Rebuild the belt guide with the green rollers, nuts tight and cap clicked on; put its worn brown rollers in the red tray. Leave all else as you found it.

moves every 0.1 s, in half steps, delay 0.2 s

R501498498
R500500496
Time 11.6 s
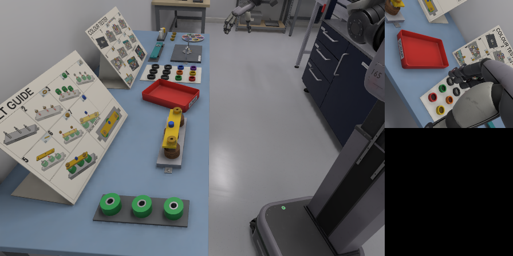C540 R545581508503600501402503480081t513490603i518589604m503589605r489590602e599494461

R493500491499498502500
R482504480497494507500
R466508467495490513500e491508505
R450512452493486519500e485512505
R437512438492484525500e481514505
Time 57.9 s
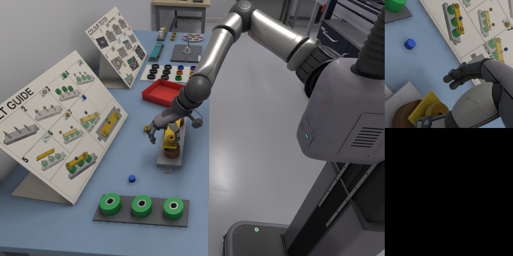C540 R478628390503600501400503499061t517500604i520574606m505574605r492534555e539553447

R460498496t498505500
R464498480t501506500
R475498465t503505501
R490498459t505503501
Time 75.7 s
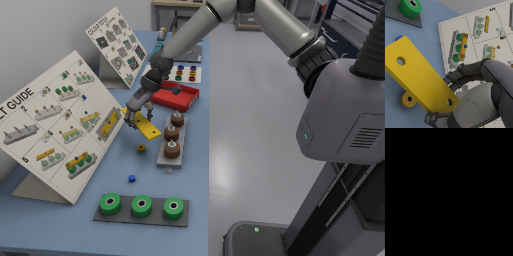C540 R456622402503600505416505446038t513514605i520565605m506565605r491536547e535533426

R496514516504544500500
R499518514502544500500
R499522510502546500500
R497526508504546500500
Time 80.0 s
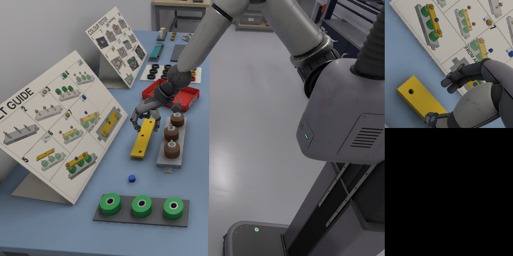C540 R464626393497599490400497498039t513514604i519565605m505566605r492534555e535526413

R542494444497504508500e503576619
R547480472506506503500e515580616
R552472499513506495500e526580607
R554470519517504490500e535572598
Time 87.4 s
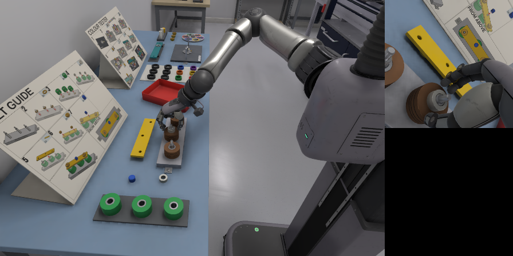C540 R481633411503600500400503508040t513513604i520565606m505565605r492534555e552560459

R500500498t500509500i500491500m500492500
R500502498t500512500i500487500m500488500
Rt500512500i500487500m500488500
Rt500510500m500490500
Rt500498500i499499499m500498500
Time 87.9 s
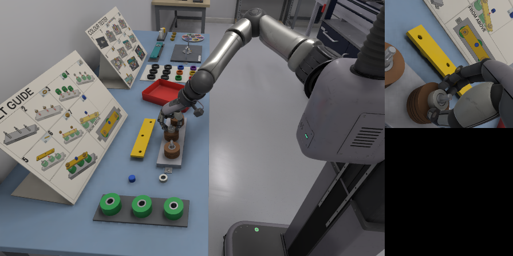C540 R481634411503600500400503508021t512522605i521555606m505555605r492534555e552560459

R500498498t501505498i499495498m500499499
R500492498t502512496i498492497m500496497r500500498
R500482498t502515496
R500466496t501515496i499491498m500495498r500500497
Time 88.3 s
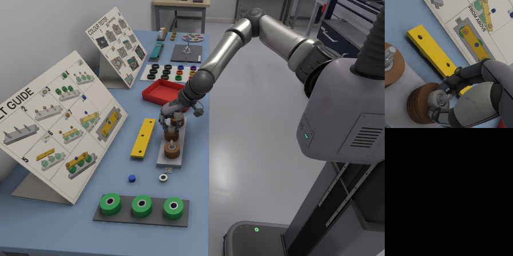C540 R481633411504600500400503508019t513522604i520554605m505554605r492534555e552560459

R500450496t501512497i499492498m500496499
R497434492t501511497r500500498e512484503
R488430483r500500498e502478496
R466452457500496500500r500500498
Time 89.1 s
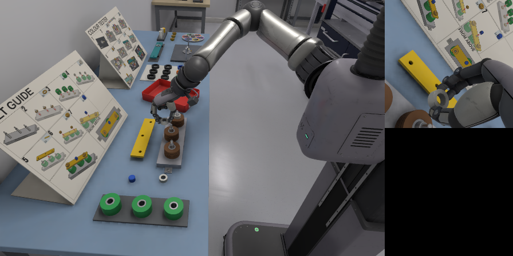C540 R473621401504600501400503505018t512523604i520554606m505553605r492534550e544554452

R436554416500490502500t502514496i498491497m500495498
R439562420500492502500t502516496i498490497m500494498e431542425
R443570426500492502500r500501499
R455574443500494502500
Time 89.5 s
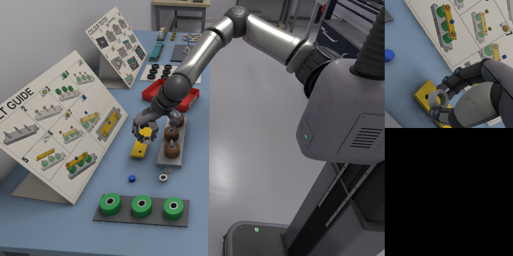C540 R461630386504600501400504499018t512523604i520554606m505553605r492535548e530557438

R468570461
R484560478500498502500
R495548489
R502534496t502513496i499491497m500496498r500501500
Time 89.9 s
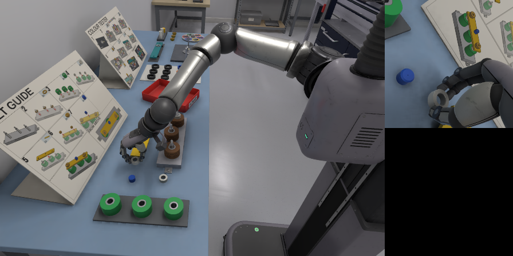C540 R454642378503600501400503496018t512523604i520554606m505553605r492536547e523565428

R502520500t502511497i499492498m500497498
R502510500
hold
hold
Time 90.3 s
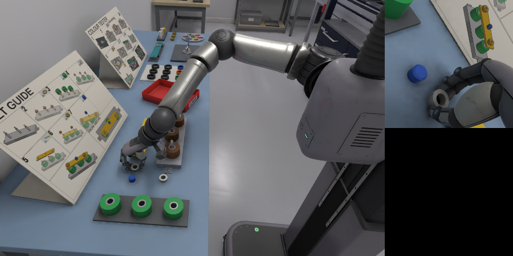C540 R454647378503600501400503496018t513523604i521554606m505553605r492536547e523568427

Rt501506499i499496499m500498500
R502498498t500499500i500499500m500499500
Rt500498500i500502500m500501500
R502494500t500497500i500503500m500503500
R504478502t500497500i500504500m500505500
R505454509t500493500i500510499m500508500r500499502
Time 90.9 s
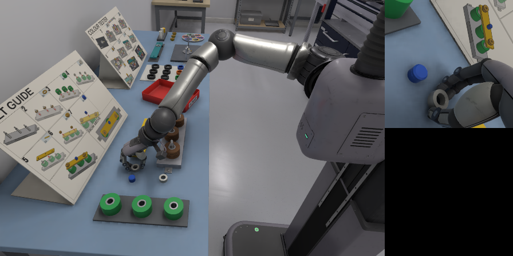C540 R454647378503600501400503496022t512520605i521555606m505554605r492536547e523568427

R516432524500502500500i500510499m500509500r500499504
R528420543500506500500i499507499r500499504e535456554
R542422566500508500500r500499505
R554430586500512498500r500499504
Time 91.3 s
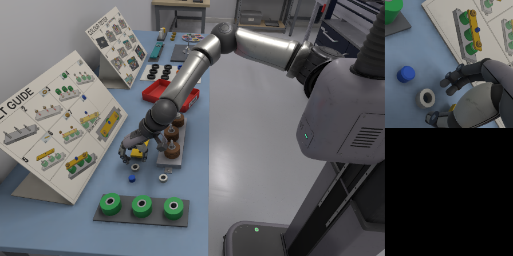C540 R456637382502600501400502497038t512514605i520565605m505564605r492535550e526562432

R561442598500512498500r500499504
R566456605500514498500
R568468607500514500500e594496585
R568480607500514500500e601508582
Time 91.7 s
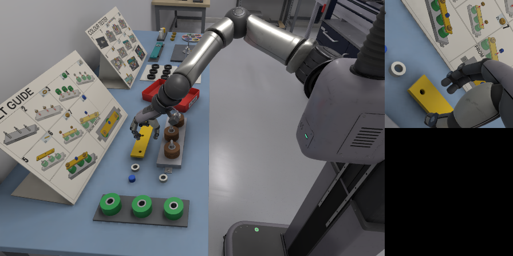C540 R466627398503600500400503504040t512513605i520566605m505565605r492534555e538555447

R568492609500514500500e603522574
R564504609502514498500i500499500e602530564
R559516598502512498500
R548526583500510498500
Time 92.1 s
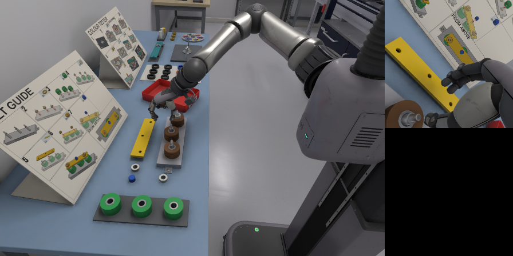C540 R478625418502600500401502513040t512513605i520566605m505565605r492534555e556558461

R535532556500508498500
R523536534
R513534515
R506526505
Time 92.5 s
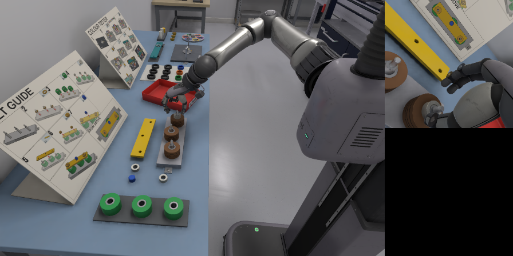C540 R485630430503600500402503518039t512513605i520565605m505565605r492534555e568564466

hold
hold
R500500498
hold
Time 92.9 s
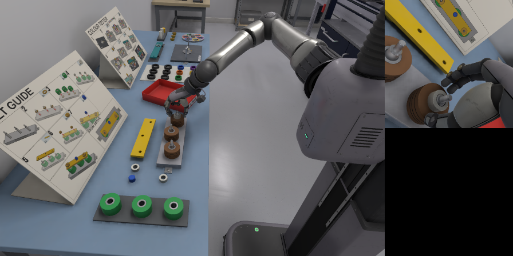C540 R486633430503600500402503518039t512513605i520565605m505565605r492534555e568565466

hold
R500500498t500509500i500492500m500492500
Rt500512500i500488500m500488500
Rt500512500i500489500m500488500
R502500498m500494500
Rt501505498i500500499m500500499r500500499
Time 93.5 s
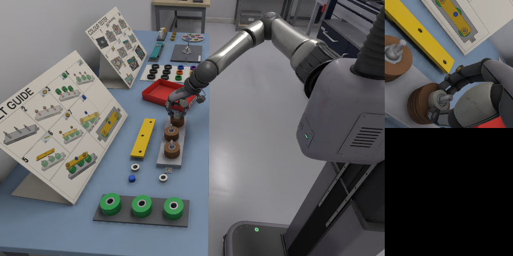C540 R486634430504600500402503518021t512522605i520555605m505555605r492534555e567565466

R500498498t501511497i499498499m500497498r500500497
R500490498t502515495i499495498m500494497
R500478498t501513496
R498462500t501514496i499492498m499492497r500500498
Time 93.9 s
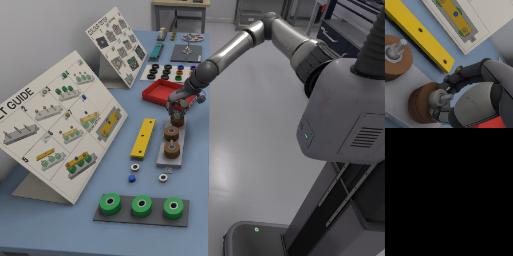C540 R486633430504600500402504518019t513524604i520556605m506556605r492534553e568565466

R496448500r500500498
R489436507r500500498
R480440516500502500500r500500498
R462478539500504500500
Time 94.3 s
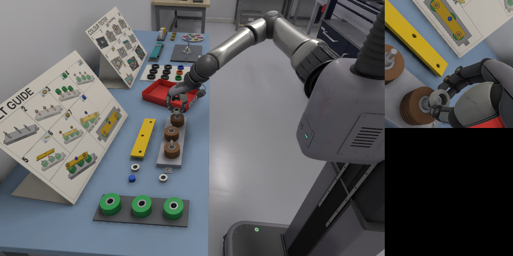C540 R485625431503600500402503518018t513524604i520555605m505555605r492534551e570563466

R447528555500506500500r500500498
R440572565500506500500
R444592561500506500500
R455592548t500514496r500501499e453518485
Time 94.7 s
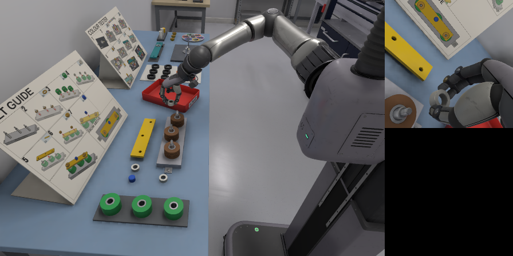C540 R477627439504600500402504521018t513524604i520555605m505555605r492534549e566562465

R469584535502502502500e457524486
R482568520502502502500e473524491
R491552511e479516492
R498534504r499501499e486510495
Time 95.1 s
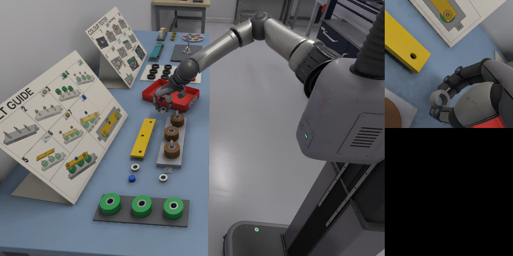C540 R471642447504600500403503523018t512524604i520554605m505555605r492535548e558565462

R500522500e492510497
Re498508500
R500504498
hold
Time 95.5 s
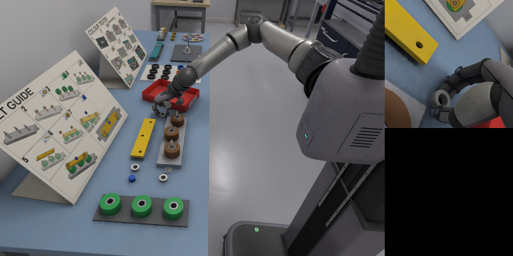C540 R470647447503600500403503523018t512524604i520554605m505555605r491536547e556567462

hold
R502498498t501511497i499495499m500494498
Rt500504499i500498499m500498499
R502496498t500499500i500501500m500501500
R502494498t500498500i500502500m500502500
R502474498t500497500i500503500m500503500
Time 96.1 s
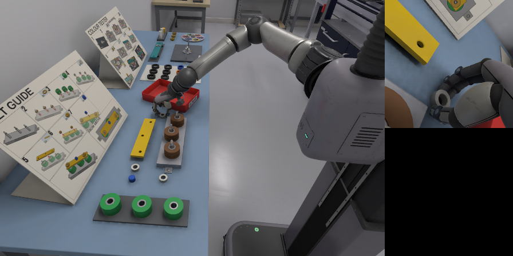C540 R470647447503600500403503523019t512523604i520555605m505555605r491536547e556567462

R504452498t500496500i500504500m500504500
R513424489t500492500i500508500m500508500r500499504
R526408476500498500500t501496500i500504500m500503500
R544402458500496500500t501490500i500510500m500510500r500499504
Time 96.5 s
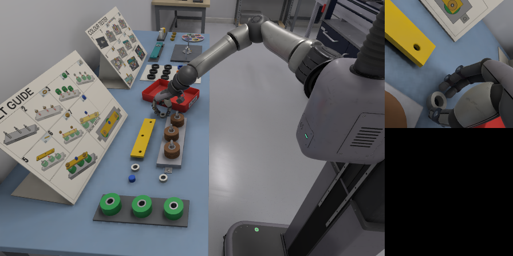C540 R471642447503600500403503523027t512520604i520559605m505559605r491536547e559565463

R558410441500494500500t501484500i500516500m500516500r501499504
R567440426500494500500t500484500i500516500m501516500r501499504
R568476420500494498500r500499504
R550524438i500504500
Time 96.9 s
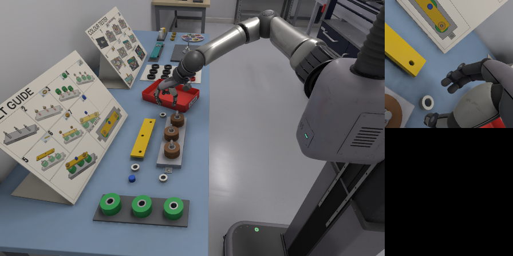C540 R478626440502600500402502521054t513506605i520573605m505573605r492534552e569563466

R527558466m500501500r500500501
R507570487
R501562494500498500500
R498542496
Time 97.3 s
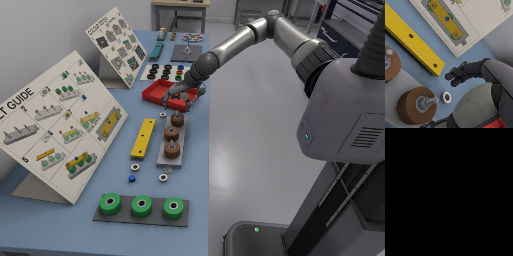C540 R486631431503600500402503519068t512499604i520580605m506580605r492534555e568564466

R500526498
R500512498
hold
hold
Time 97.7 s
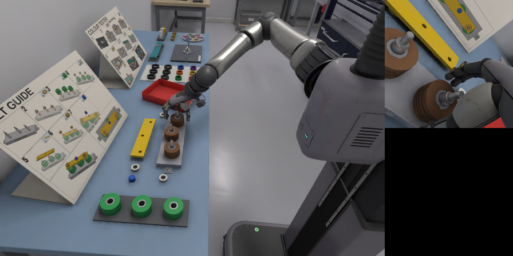C540 R486638430503600500402503518068t512499604i520580605m505580605r492534555e566565465

hold
Rt500505500i500495500m500496500
R500500498t500512500i500487500m500488500
Rt500512500m500488500
Rt500502500i500499500m500499500
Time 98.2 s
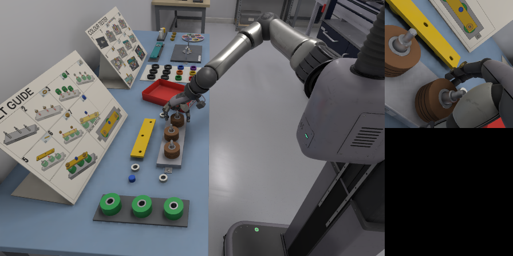C540 R486638430503600500402503518064t512501604i520577605m505578605r492534555e566565465

Rt501508500i500497500m500497500r500500499
R500496498t501516499i499493500m500494499r500500497
R500488498t502523496i499488499m500489498
R500478498t501520496
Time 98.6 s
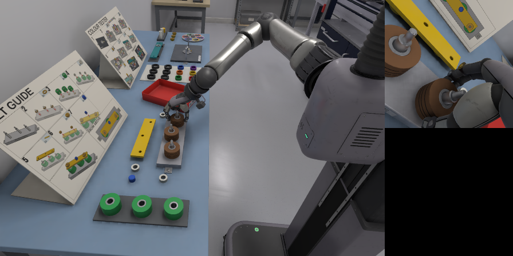C540 R486639430503600500402503518048t513510605i520570605m505570605r492534555e566565465

R502460500t501522495i499487498m500489497r500500498
R502444500r500500498
R500422500t501521496r500500498
R500408502m499489498r500500498e527494507
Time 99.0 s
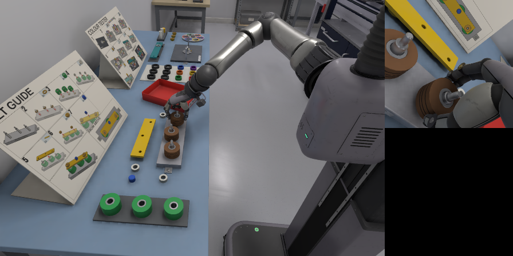C540 R486634430503600500402503518044t513511604i520568605m506569605r492534552e568564466

R502412524500504500500
R505432555500508500500t501522496i499489499r500500498
R508468589500514500500
R510500609500516500500
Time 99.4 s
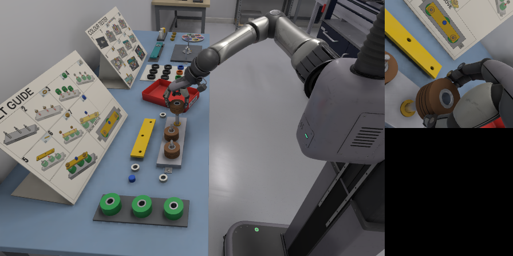C540 R486620433503600500402503519044t513511604i520568605m505568605r492534550e574564467

R511522620500516500500t501521496m500490498r500501499
R511532622500516500500
R511538622500518500500
R509544619502518500500
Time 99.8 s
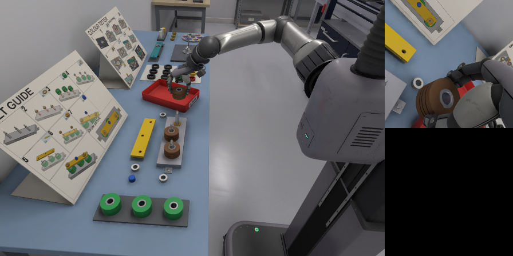C540 R488620452503600499404503528044t513511604i520568605m505568605r492534548e583570469

R507552617502516500500r500501499
R508560609502514500500
R507566591500512500500
R505564569502510500500
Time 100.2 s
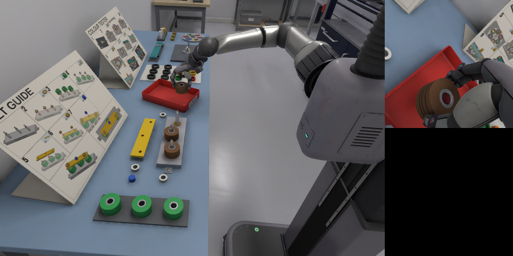C540 R490628474503600499407503538044t513511604i520568605m505568605r492535547e587573469

R502556540
R500546518502504500500
R500532504
R498520498
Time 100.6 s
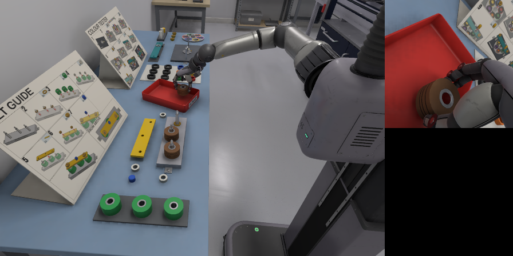C540 R491640485503600499410503543044t513511604i520568605m505568605r492536547e584573469

R500510498
hold
hold
hold
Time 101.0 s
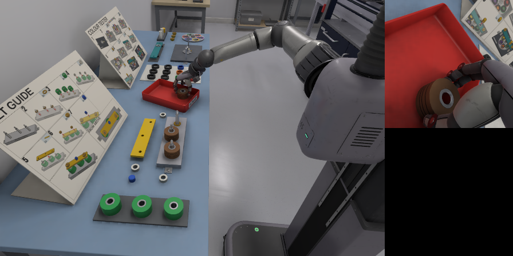C540 R491644486503600499410503543044t513511604i520568605m505568605r492536547e582572469

R500496496t500511499i499494500m500495500
Rt500499500i500499500m500499500
Rt500498500i500501500m500501500
R500494498t500498500i500503500m500503500
R500476496t500498500i500504500m500504500
R501456492t500492500i500508500m500508500r500499502
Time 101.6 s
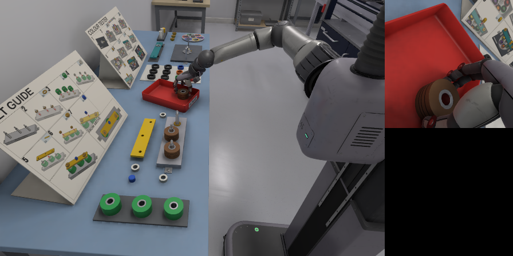C540 R491643485503600499410503543049t513508605i520570606m505570605r492536547e582572469

R496440474500496500500t500492500r500499504
R495436449500494500500t500494500r500498506
R492438419500490500500r500499505
R492448397500486500500t500498500i500503500m500502500r500499504
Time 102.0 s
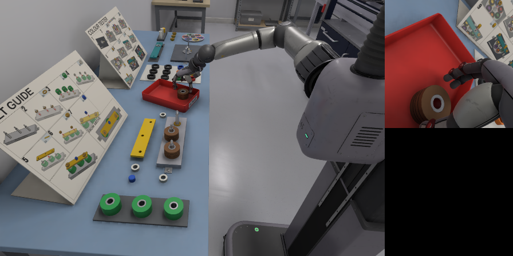C540 R490635482503600499409503542063t512501605i520577606m505577605r492534551e585573469

R491460383500484500500r500500503
R488470376500482500500
R488478376500482500500
R486484376500482500500
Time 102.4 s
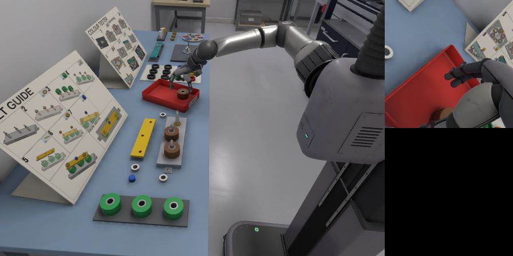C540 R488627463503600500406502534068t512499605i520580606m505579605r492534555e584571469

R488488376498484498500
R486494374498484498500e435468488
R488500376498482500500e429468481
R487508378500482500500e428468479
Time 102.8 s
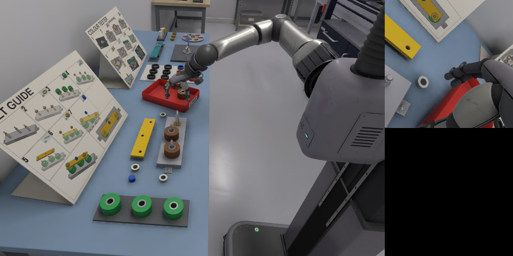C540 R485625441503600500403503524068t512499605i520580606m505579605r492534555e574565468

R487514380500482500500
R489520382500484500500
R491534401500486500500
R493546425498490500500
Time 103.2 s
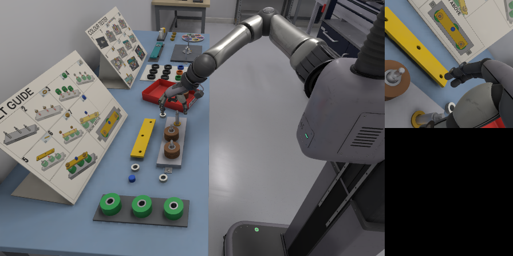C540 R483627420503600501401503514068t512499605i520580606m505579605r492534555e560559463

R496550457
R498546482
R500534496
R500522498
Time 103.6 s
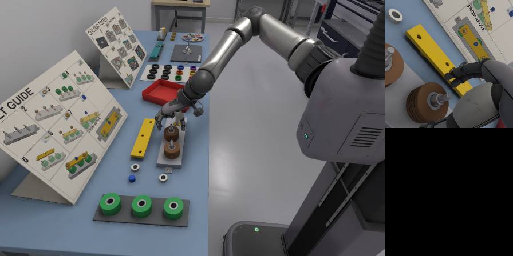C540 R482635410504600500400504509068t512499605i520580606m505579605r492534555e551560458

R502512498
hold
hold
hold
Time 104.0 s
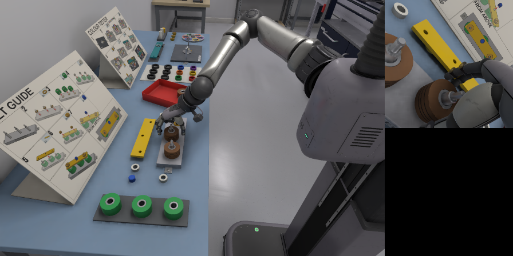C540 R482638410503600500400503509068t512499605i520580606m505579605r492534555e550561458

Rt500504500i499497500m500496500
R500500498t500511500i499489500m500488500
Rt500511500
Rt500510500i500490500m500495500
Rt500503500i500497500m500496500
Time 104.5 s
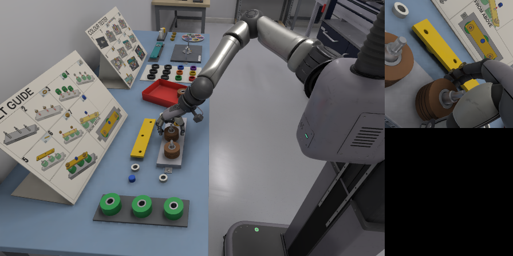C540 R482639410503600500400503509051t512507605i520571606m505570606r492534555e550561458

R500496500t500498500m500499500
R500490500t501507499i500497499m500495499r500500499
R502478500t501516498i500493499m500492498r500500497
R502462498t501523497i499491499m500490498
